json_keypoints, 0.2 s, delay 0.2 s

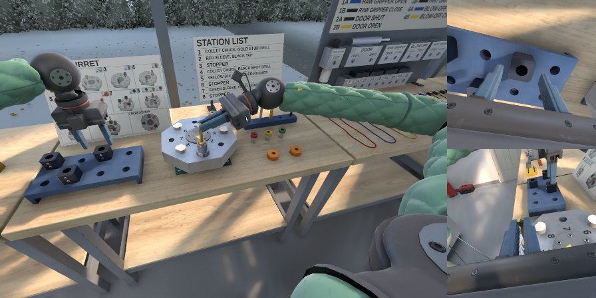R 547 -163 175, 7 95 -29, 100 -7 0, 9. L 698 134 102, 0 0 -100, -16 -99 0, 58. Base. Camera 137 -37 458, 69 -31 -65, -41 -91 0
{"right": {"points": [539.5, -277.6, 210.6, 533.1, -162.1, 175.4, 561.8, -164.2, 175.3]}, "left": {"points": [698.6, 134.6, 222.2, 692.2, 95.7, 102.3, 704.6, 172.5, 102.0]}, "base": [0.0, 0.0, 0.000]}

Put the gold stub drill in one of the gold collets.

{"right": {"points": [539.6, -278.3, 201.5, 537.7, -163.2, 166.3, 557.7, -164.6, 166.2]}, "left": {"points": [698.7, 134.7, 222.1, 692.3, 95.8, 102.2, 704.7, 172.7, 101.9]}}
